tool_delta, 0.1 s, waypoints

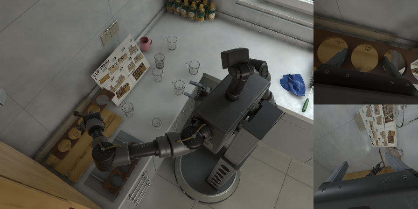R 140 1272 824, -92 -20 34, -23 97 -7, 110. L -496 1277 612, -54 77 34, 53 0 85, 101. Base. Camera 1468, -4 87 49, 100 5 0

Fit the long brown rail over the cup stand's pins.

R500500500500500500500 L505489500500500500490 B500500500
